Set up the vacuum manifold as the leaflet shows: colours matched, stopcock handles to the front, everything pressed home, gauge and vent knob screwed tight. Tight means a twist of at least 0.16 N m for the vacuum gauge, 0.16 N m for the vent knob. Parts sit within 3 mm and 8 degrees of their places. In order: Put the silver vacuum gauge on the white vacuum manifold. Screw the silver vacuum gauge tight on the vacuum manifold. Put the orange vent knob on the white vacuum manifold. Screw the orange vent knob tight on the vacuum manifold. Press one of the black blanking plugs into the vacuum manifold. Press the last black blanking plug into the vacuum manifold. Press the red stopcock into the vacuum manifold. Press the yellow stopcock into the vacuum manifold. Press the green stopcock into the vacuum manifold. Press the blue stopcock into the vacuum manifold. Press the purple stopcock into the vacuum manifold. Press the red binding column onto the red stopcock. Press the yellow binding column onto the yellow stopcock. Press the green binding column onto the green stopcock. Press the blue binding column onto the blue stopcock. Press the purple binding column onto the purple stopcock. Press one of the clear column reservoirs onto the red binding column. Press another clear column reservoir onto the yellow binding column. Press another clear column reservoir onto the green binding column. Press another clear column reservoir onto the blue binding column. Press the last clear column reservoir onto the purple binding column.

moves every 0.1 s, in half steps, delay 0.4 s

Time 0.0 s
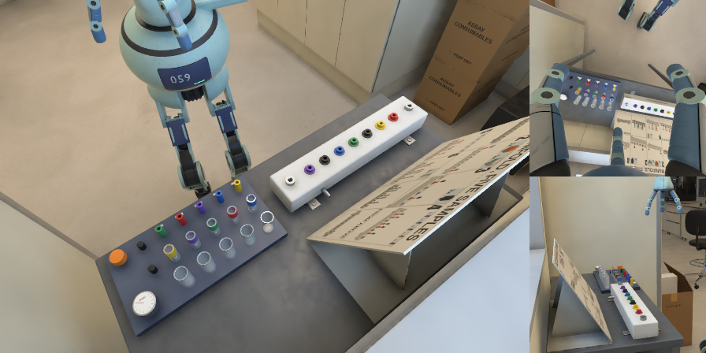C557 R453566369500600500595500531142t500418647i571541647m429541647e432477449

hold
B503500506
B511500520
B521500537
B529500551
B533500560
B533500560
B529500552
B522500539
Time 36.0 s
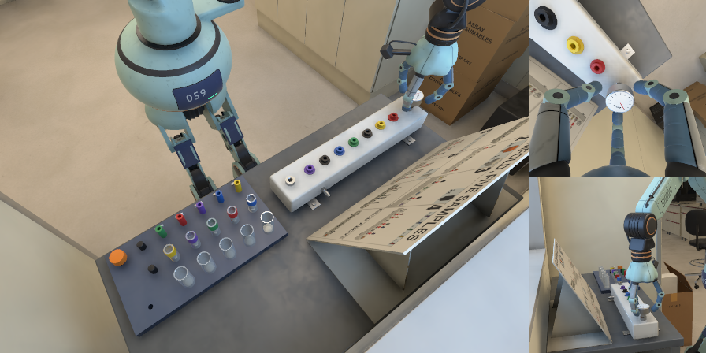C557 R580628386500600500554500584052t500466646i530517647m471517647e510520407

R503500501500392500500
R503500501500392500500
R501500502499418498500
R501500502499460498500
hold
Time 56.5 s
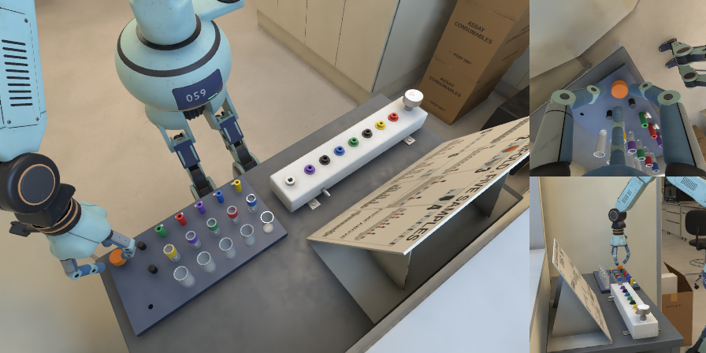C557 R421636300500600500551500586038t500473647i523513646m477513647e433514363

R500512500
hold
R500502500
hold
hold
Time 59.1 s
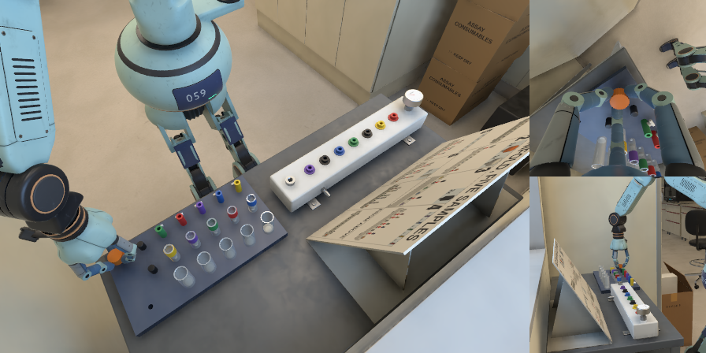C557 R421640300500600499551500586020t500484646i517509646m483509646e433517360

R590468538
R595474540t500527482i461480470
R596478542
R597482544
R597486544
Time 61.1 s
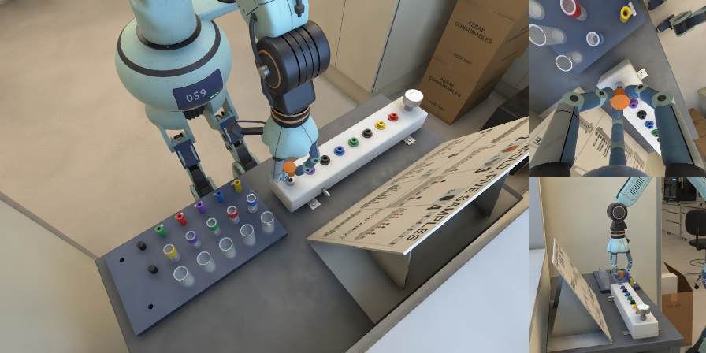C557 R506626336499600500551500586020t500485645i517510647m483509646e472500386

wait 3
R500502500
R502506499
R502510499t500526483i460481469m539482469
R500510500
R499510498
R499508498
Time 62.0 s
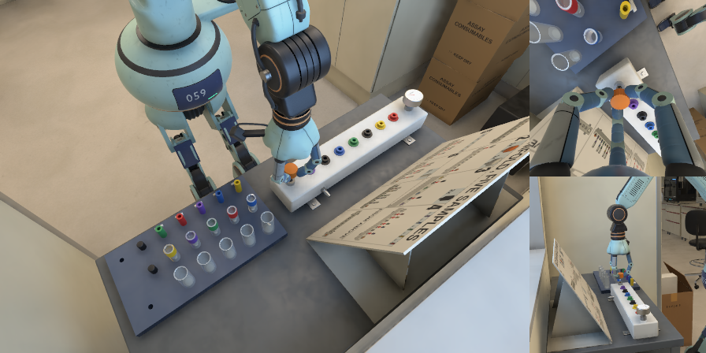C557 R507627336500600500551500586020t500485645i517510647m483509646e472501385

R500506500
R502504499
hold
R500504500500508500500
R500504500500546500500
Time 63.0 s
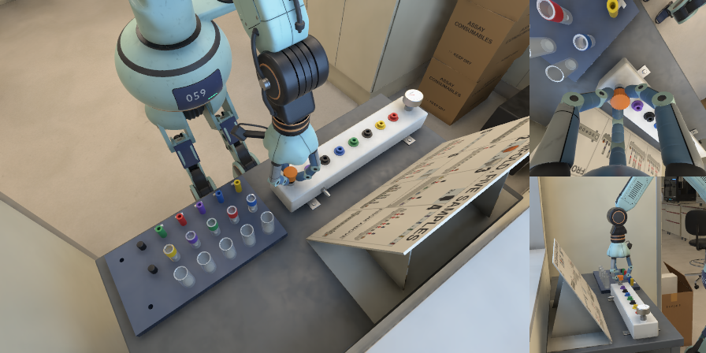C557 R506630336500600501570500572020t500485645i518510647m484510646e473503384

R501504502501608502500
R503504501501608502500
R503504501500608500500
R503504501500608500500
R504504500500608500500
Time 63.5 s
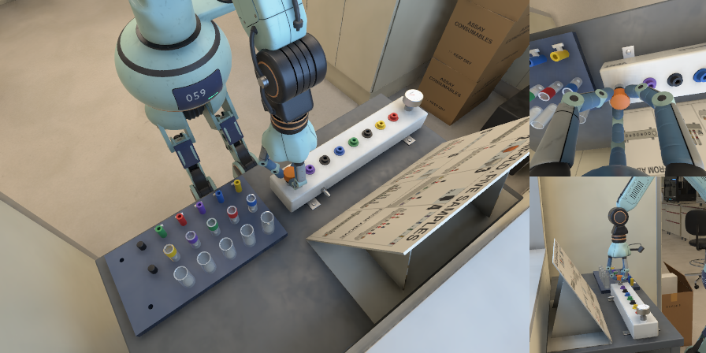C557 R506630337500600500598500478020t500485645i518510646m484510646e473502384

R504504500500608500500
R504504500500608500500
R504504498500608500500t500525484i460482469
R505504497502608499500
R505504496502608499500
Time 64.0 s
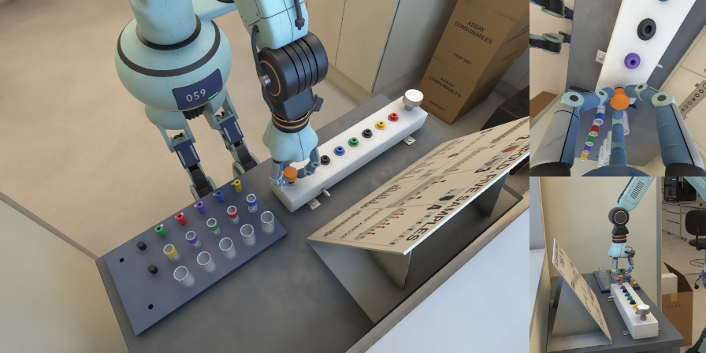C557 R507630338500600500533500405020t500485645i518510646m484510646e473502385

R503504496500608500500
R503504496500608500500i459482468
R503504496500606500500
R502504495500606500500i460482469
R502504495500608500500
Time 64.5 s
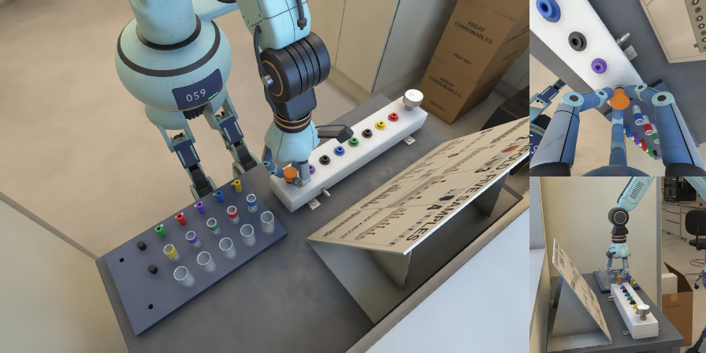C557 R507630338500600500436500423020t500485645i517510646m483509646e474502385

R500504496500608500500
R500504496499606498500
R500504496499602498500
R499504498500564500500
R499504498500522500500
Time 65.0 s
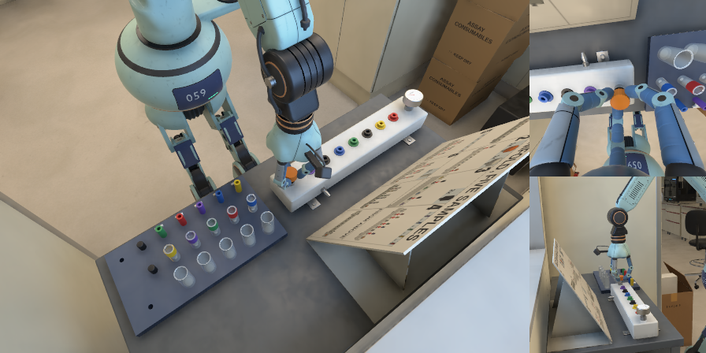C557 R508630337500600500401500513020t500485645i517510646m483510646e474503384

hold
hold
Rt500513494i477490488m523490488
Rt500501500i499500500m501500500
Rt500498500i502501500m499501500
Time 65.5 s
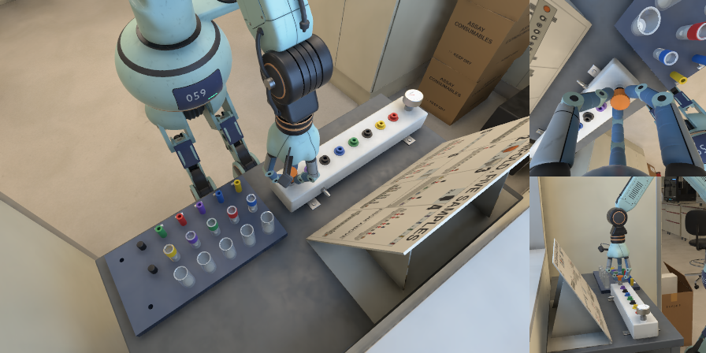C557 R508630336500600500425500566020t500485645i517510646m483510646e474503384

Rt500496500i503502500m497502500
Rt500492500i505503500m495503500
Rt500490501i506503500m495503500
Rt500493501i503501500
Rm499501500
R501500502500474500500
R501500502500430500500
R501500502500404500500
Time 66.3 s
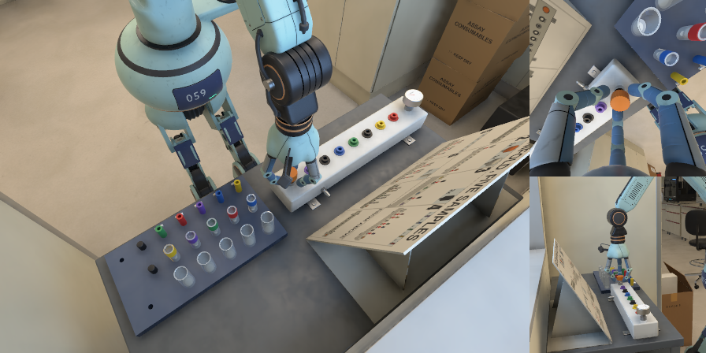C557 R508630336500600500425500566035t500477646i523513647m478513647e474503384

R501498502500394500500
R499498503500392500500
R499500503500392500500
R499500503500392500500
R499500503500392500500
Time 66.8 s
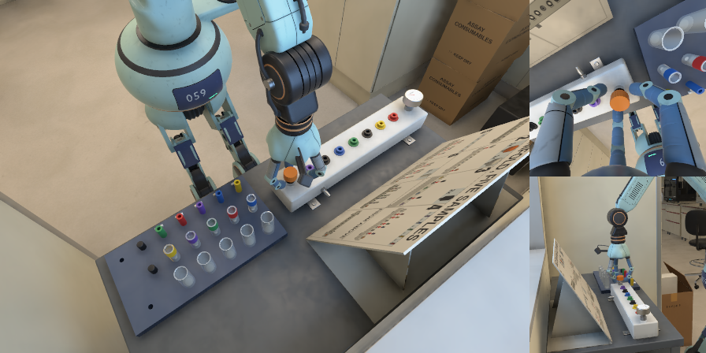C557 R508630336500600500404500527038t500474646i524514647m476514647e474503384

R496500502500392500500
R496500502500394500500
R498500501500392500500
R497500499500392500500
R497500499500392500500
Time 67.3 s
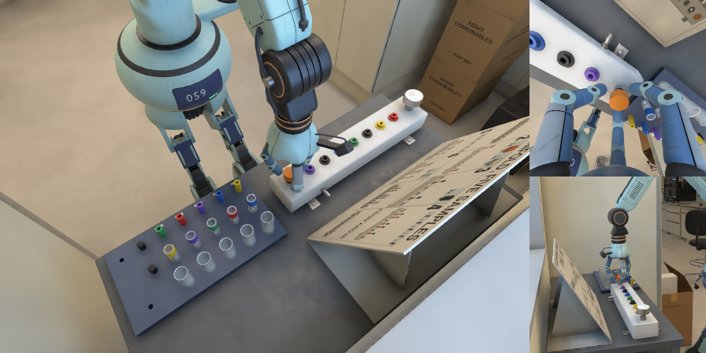C557 R508630337500600500428500430038t500474646i524514647m476514647e474503385

R497498499500390500500
R499498498501392502500
R499500498501394502500
R499500498500392500500
R499500498500392500500
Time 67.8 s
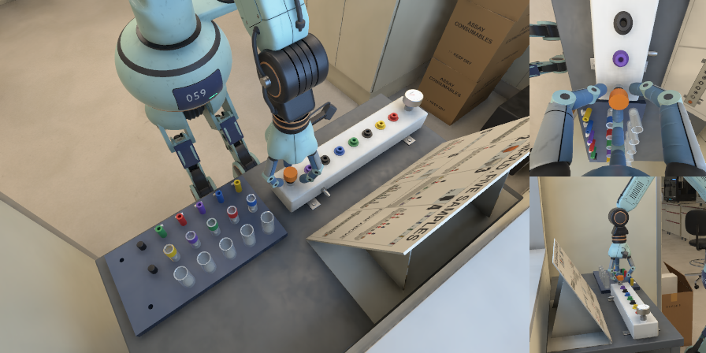C557 R507630337501600500523500403038t500474646i524514647m476514647e473502385

R499500498500392500500
R501500497500392500500
R501498497500390500500
R501500497500392500500
R501500497500392500500
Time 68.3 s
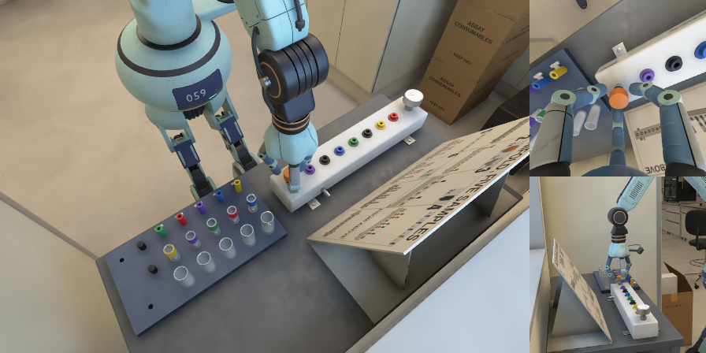C557 R507630337500600500595500470038t500474646i524514647m476514647e473502384

R504500498500390500500
R504498498500390500500
R502498499500394500500
R503500501500392500500
R503500501499390498500
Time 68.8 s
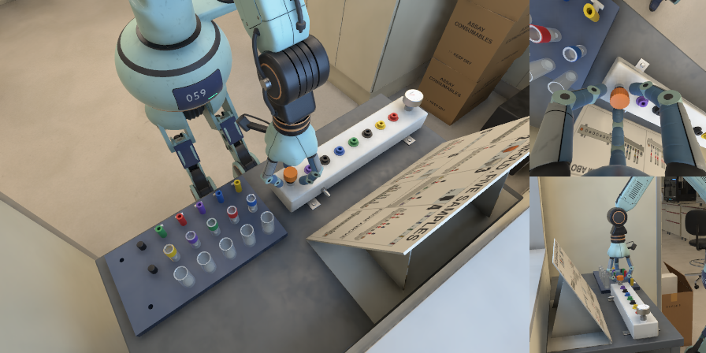C557 R507630336500600500575500567038t500474646i524514647m476514647e473503384

R503500501499416498500
R500500500500462500500
hold
hold
hold
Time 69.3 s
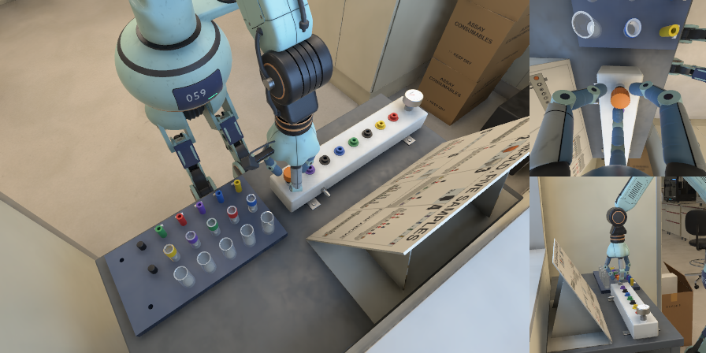C557 R508630336500600500479500598038t500474646i524514647m476514647e474503384

Rt500505500i495497500m505497500
hold
Rt500505500i495497500m505497500
Rt500505500i495497499m505497499
Rt500505500i499500499m505497499
Rt500505500m501499499
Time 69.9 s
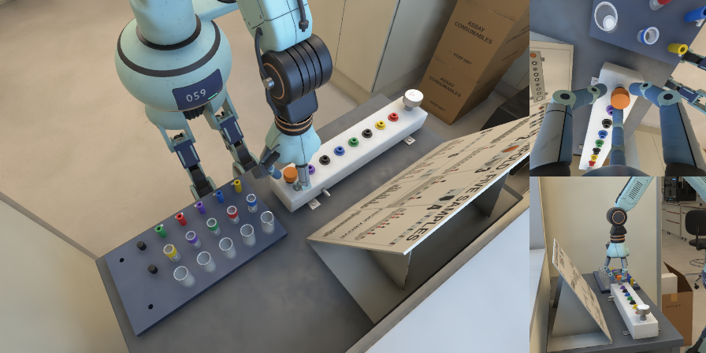C557 R508630336500600500463500593037t500474646i523513647m477513647e474503384

Rt500505500
Rt500505497i491495496m508495496
Rt500516491i476486487m523486486
Rt500520487i471483481m529483480
R500498500500524500500i472484482m528485481
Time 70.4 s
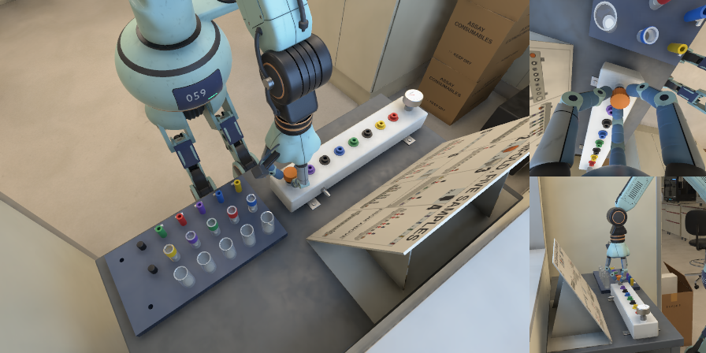C557 R508629336500600500464500593025t500483647i520511647m482511647e474503384

R499498498500568500500t500519489m528486482
R497498499500598500500i472486482
R497498499498608501500t500520489i470485481m528484481
R498498501500608500500t500523486i466484477m531482477
R496498502500608500500t500526483i463483473m534480473
R496498502500608500500t500527482i461483471m534479472
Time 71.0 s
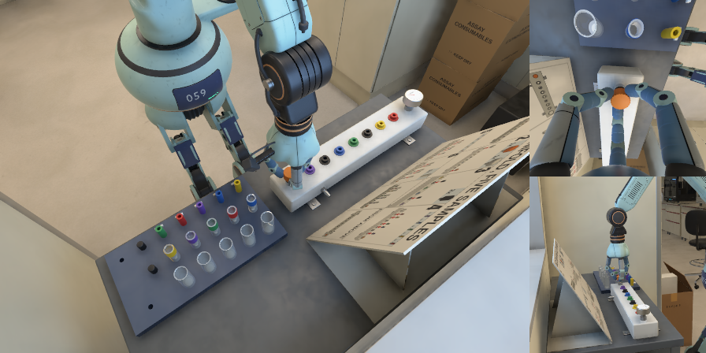C557 R507630336500600500497500600021t500485645i519509646m484510646e474503384

R499498503500608500500
R499498503500608500500
R499498503500608500500
R502498504500608500500
R502498504500610500500
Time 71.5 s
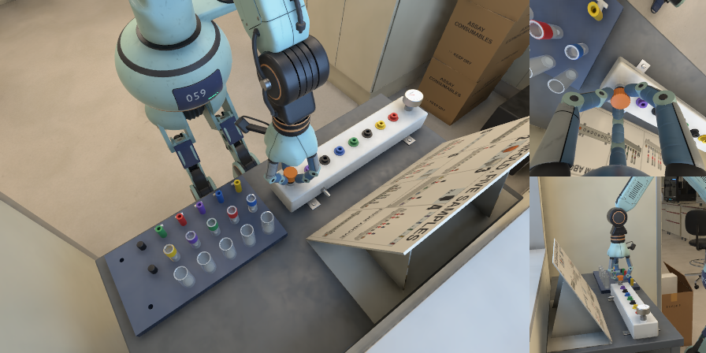C557 R506630336500600500584500554020t500485645i519508646m484509646e473503384

R502498504500608500500
R504498503500608500500
R505498502500606500500
R504498500500608500500i462484471
R504498500500608500500
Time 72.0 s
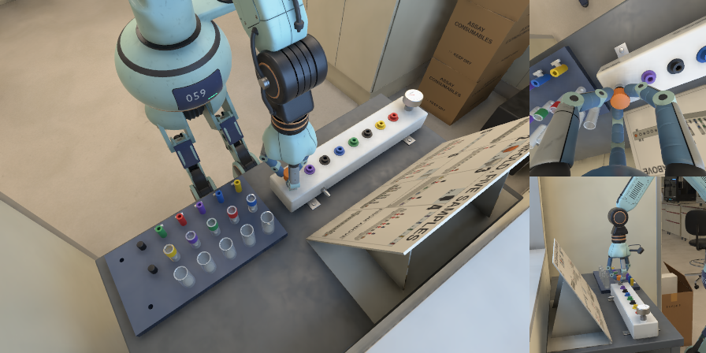C557 R506630337500600500589500454020t500485645i519508646m484509646e473502384

R506498499500608500500
R505498497500608500500
R505498497500606500500
R505498496499608498500i462484472m536481472
R505498496497608499500
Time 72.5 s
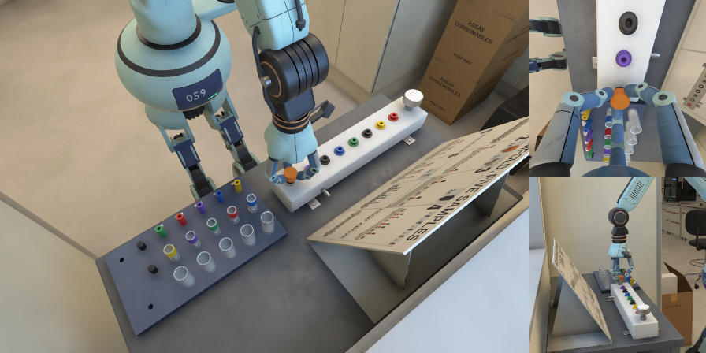C557 R507630338500600500506500400020t500485645i518509646m484509646e473502385

R505498496498608501500
R504498494500608500500
R502498495500608500500
R502498495500610500500
R500498496499608498500
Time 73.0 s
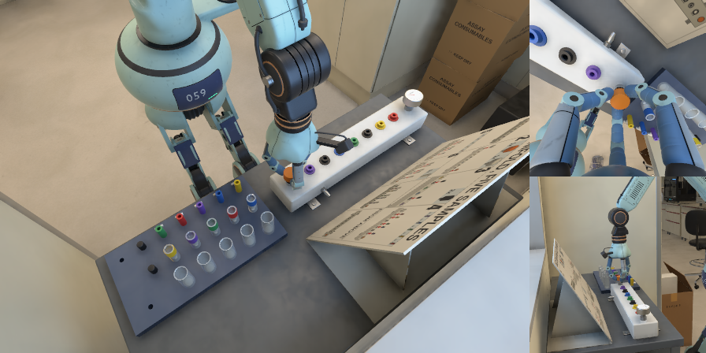C557 R508630338500600500418500443020t500485645i518509646m483509646e474502385

R500498496499606498500
R498498496500584500500
R499498498500538500500
hold
Rt500524485i464485474m535483474
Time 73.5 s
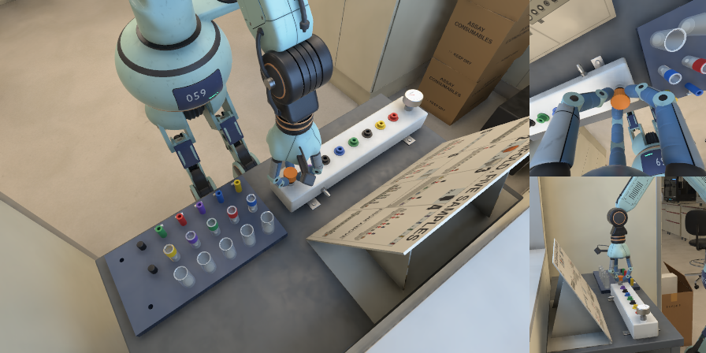C557 R508630337500600500409500542020t500485645i518510646m483509646e474503384

R500498500498500501500t500519490i469489482m529486482
Rt500518490i470490482m528487482
R500498500500500500500
Rt500510495i484494492m515493492
Rt500500499i500499500m501500500
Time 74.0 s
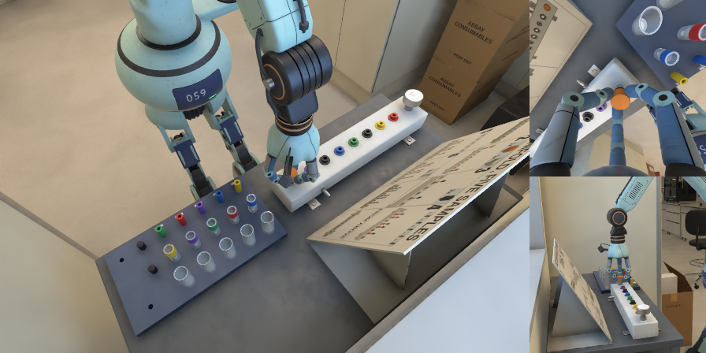C557 R508630336500600500424500565020t500485645i518510646m483509646e474503384

Rt500498500i502501500m499501500
Rt500496500i503502500m497502500
Rt500492500i505503499m495503499
Rt500491501i505504500m494503500
Ri501502500m497502500
hold
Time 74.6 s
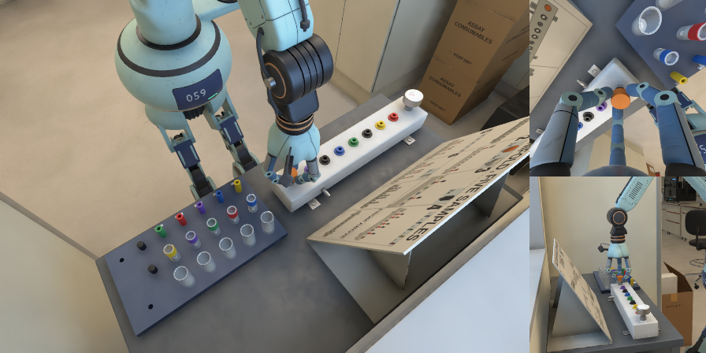C557 R508630336500600500424500565025t500483645i521511647m481511647e474503384

R500500500500476500500
R500500500500432500500
R501500502500402500500
R499500503500394500500
R499500503500392500500
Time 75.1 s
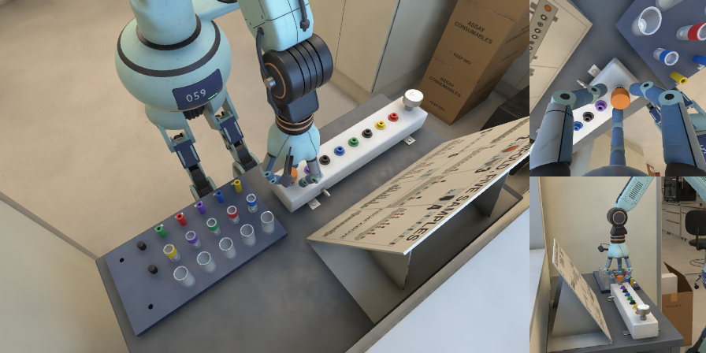C557 R508630336500600500423500564038t500474646i524514646m477513646e474503384

R499500503500392500500
R499500503500390500500
R498500501500392500500
R496500502500392500500
R496500502500390500500
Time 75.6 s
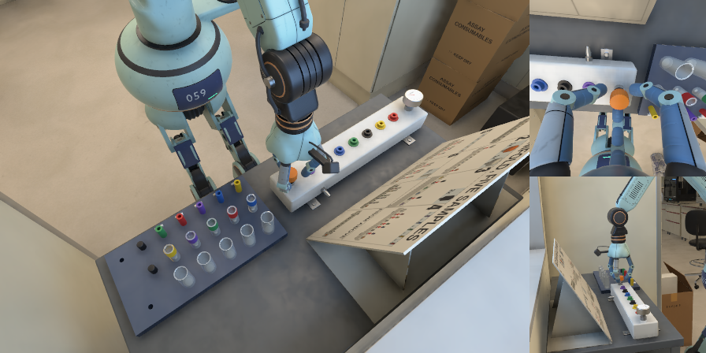C557 R508630337500600500403500476038t500474646i523514646m477513646e474503384

R498500501500392500500
R497500499501392502500
R497500499501392502500
R497500499500394500500
R497500499500392500500
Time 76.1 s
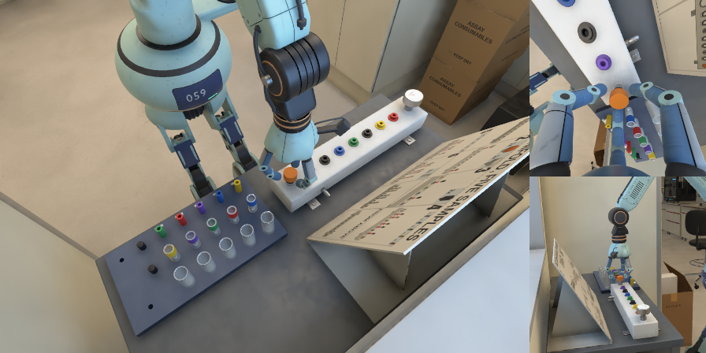C557 R507630337500600500472500404038t500474646i523514646m477513646e473502385

R499500498500392500500
R501500497500392500500
R499500498500392500500
R499500498501390502500
R499500498501392502500
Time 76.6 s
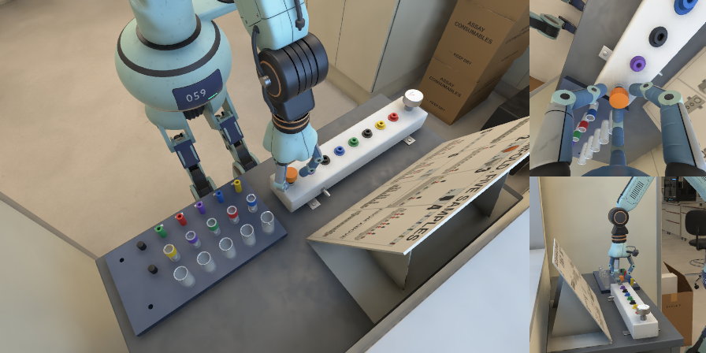C557 R507630337500600500569500427038t500474646i523514646m477513646e473502385

R501500497500392500500
R501500497500392500500
R501500497500392500500
R504500498500392500500
R504500498500392500500
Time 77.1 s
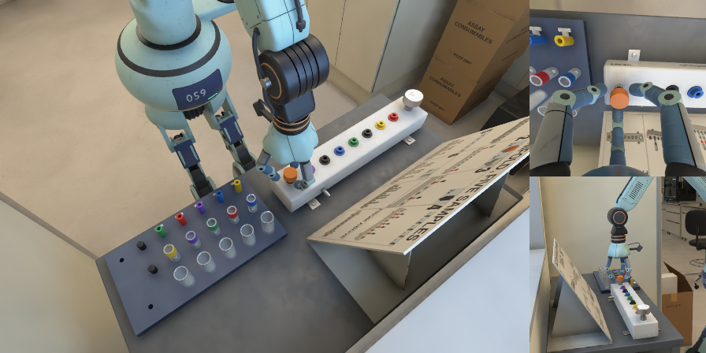C557 R506630337500600500598500522038t500474646i523514646m477513646e473503384

R502500499500392500500
R502500499500390500500
R503500501500392500500
R503500501500418500500
R500500500499460498500
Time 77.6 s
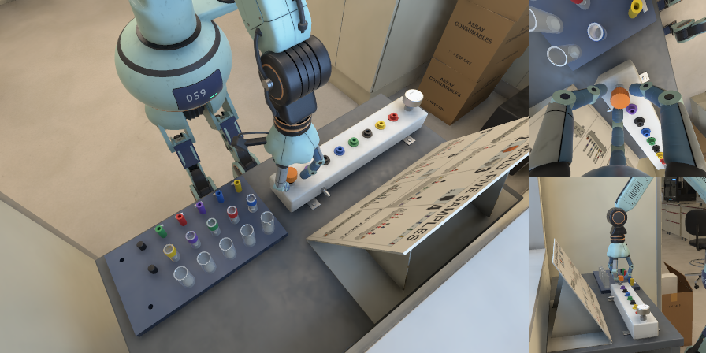C557 R507630336500600500531500595038t500474646i523514646m477513646e474503384

hold
hold
hold
Rt500504500i497498500m504498500
hold
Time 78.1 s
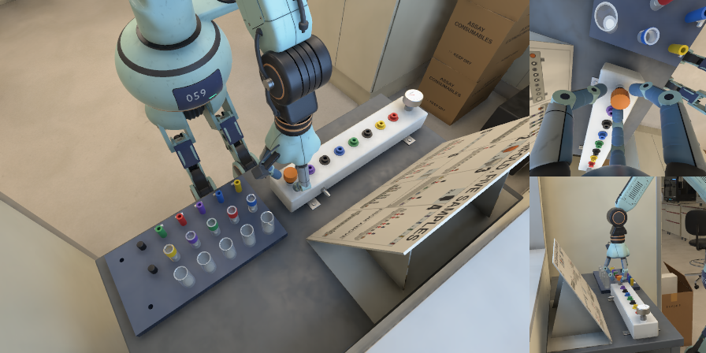C557 R507630336500600500463500593038t500474646i523514646m477513646e474503384

Rt500505500i497498500
Rt500504500i497498500m504498500
Rt500504500i497498500m504498500
Rt500504500i497498500m501499500
Rt500504500i501500500m499500500
Rt500504500
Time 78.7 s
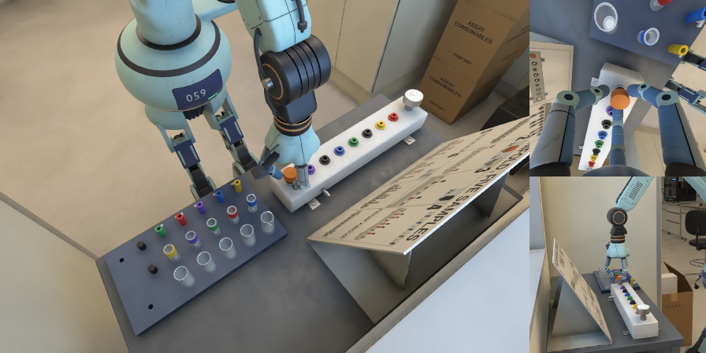C557 R507630336500600500463500593030t500478646i520512646m480512646e474503384

Rt500500499i499499500m502499500
Rt500510494i484491492m516491492
Rt500521488i471483482m529483482
hold
R500498500500526500500t500520489i473486483m527485482
R499498498500570500500m527485482
R497498499500598500500t500520488i472486482m527484481
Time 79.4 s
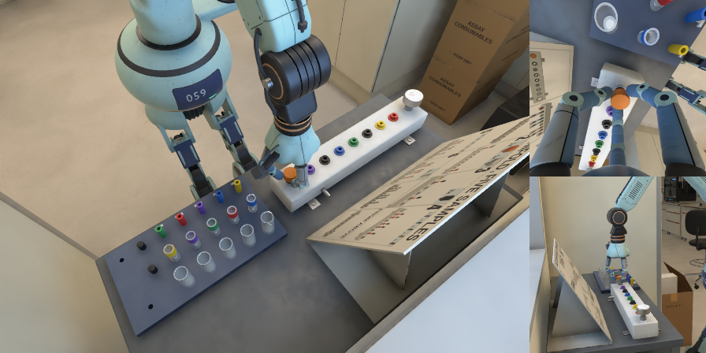C557 R507630336500600500463500593023t500484646i519511646m482511647e474503384

R498498501500606500500t500521487i470484480m529483479
R498498501500608500500t500524485i467483476m532481476
R498498501500610500500t500527483i465481473m535480472
R501498502500608500500i464481472
R501498502500608500500
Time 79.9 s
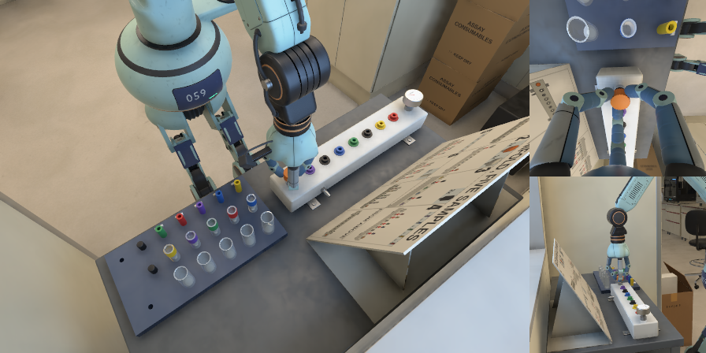C557 R507630336500600500507500600021t500485645i518509646m483510646e473503384

R501498502500608500500i464482472
R501498502500608500500
R501498502500608500500
R503498501500608500500
R503498501500608500500
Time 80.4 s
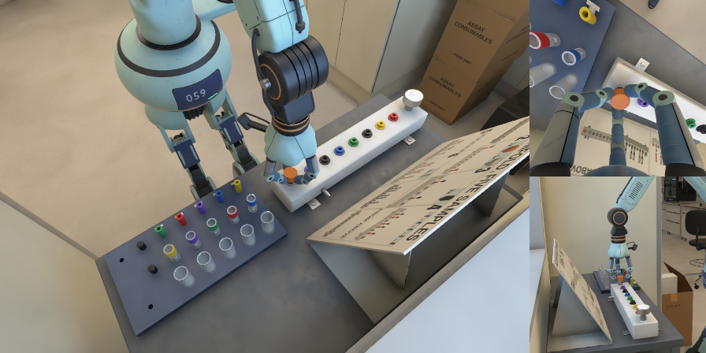C557 R506630336500600500589500545020t500485645i518509646m483510646e473503384

R503498501499608498500
R504498500499608498500
R504498500500608500500
R504498500500608500500
R504498498500608500500
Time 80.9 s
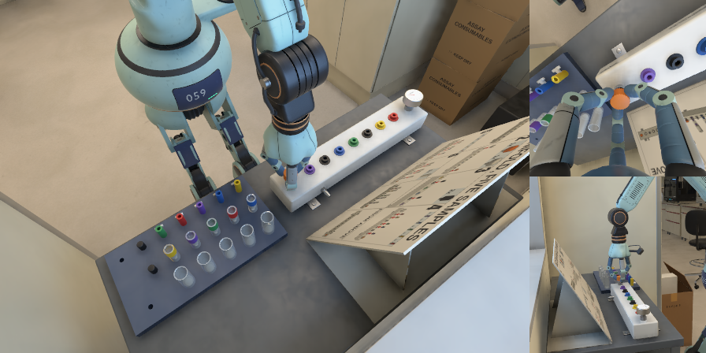C557 R506630337499600500584501446020t500485645i518509646m483509646e473503384

R505498497500608500500
R505498497500608500500
R503498496497608499500
R503498496497610499500
R503498496500610500500
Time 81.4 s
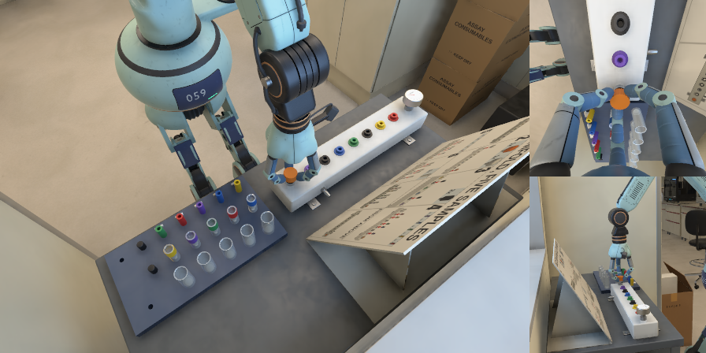C557 R507630338500600501497501400020t500485645i518509646m483509646e474503384

R502498495500608500500
R500498496500608500500
R500498496500608500500
R500498496500610500500
R498498496498608501500
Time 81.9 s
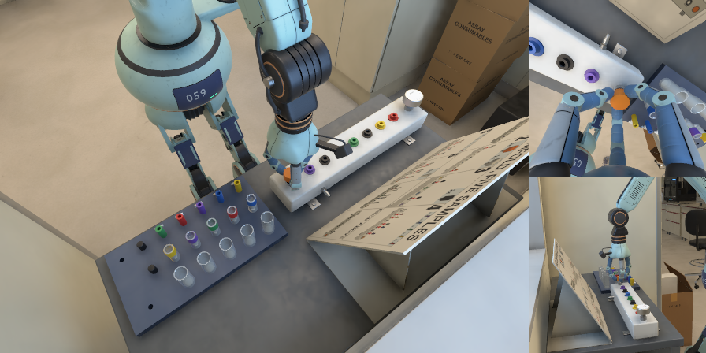C557 R508630337500600500412500452020t500485645i518509646m483509646e474503384

R499498498498582501500
R500498500500540500500i464483473m535479472
R500498500
hold
hold
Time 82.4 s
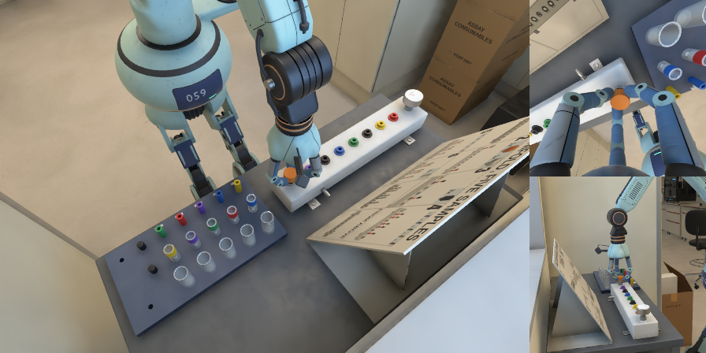C557 R508630336500600500414500551020t500485645i518509646m483509646e474503384

hold
hold
R501496502
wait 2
Rt500514493i480490489m520489489
Rt500499500i499500500m501500500
Rt500498500i502501500m498501500
Rt500496500i503502500m497502500
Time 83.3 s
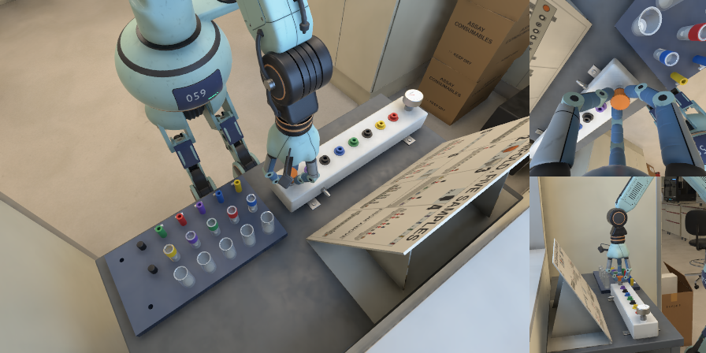C557 R508630336500600500424500565020t500486645i518509646m482509646e474503384

Rt500492500i505503499m495503499
Rt500491501i505504500m495503500
Ri503503500m497502500
Ri500501501
R500500500500476500500m500501500
R500500500500432500500
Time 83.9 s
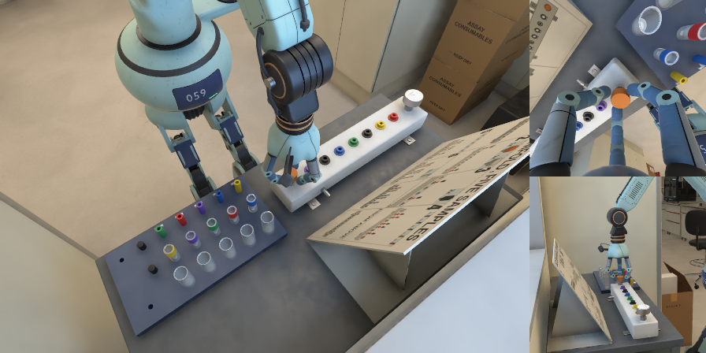C557 R508630336500600500424500565032t500478646i523512646m478511646e474503384

R501500502500402500500
R499500503500392500500
R499500503500394500500
R499500503500392500500
R499500503500392500500
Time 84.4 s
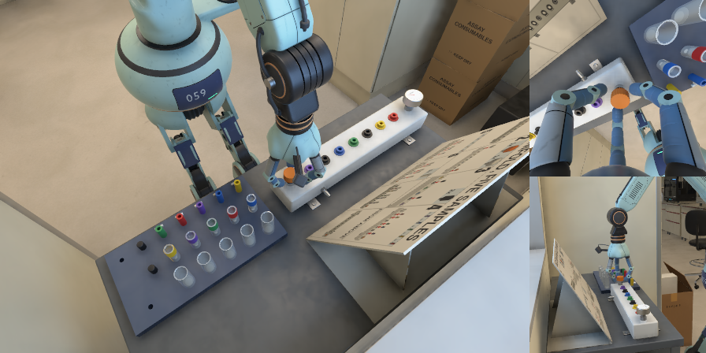C557 R508630336500600500407500536038t500474646i524514647m476513646e474503384

R497500504500392500500
R496500502500392500500
R498500501500390500500
R498500501500392500500
R497500499500392500500
